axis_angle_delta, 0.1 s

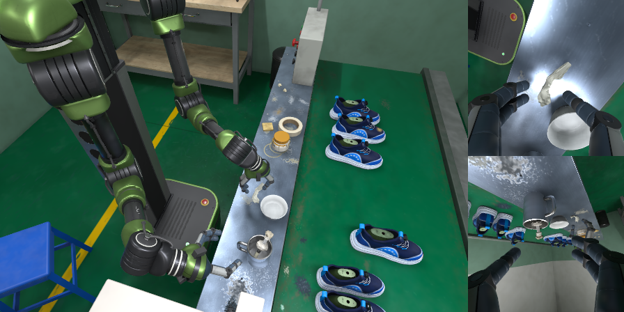R 460 -345 937, 47 67 -57, -82 58 0, 79, tips 0 -49 145, 12 48 147, -12 48 146. L 477 -34 799, 0 0 -100, 94 34 0, 51, tips 0 35 145, 12 -34 147, -12 -34 146. Camera 573 -612 1680, -19 61 -77, 96 29 -1

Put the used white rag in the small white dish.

right gripper: 8.0; thumb: 0.0 0.1 0.0; index: 0.0 0.0 0.0; middle: 0.0 0.0 0.0
left position: 0.6 0.2 -0.2; rotation: -0.08 0.00 -1.00 6.5; gripper: 5.2; thumb: 0.0 0.1 0.0; index: 0.0 0.0 0.0; middle: 0.0 -0.1 0.0
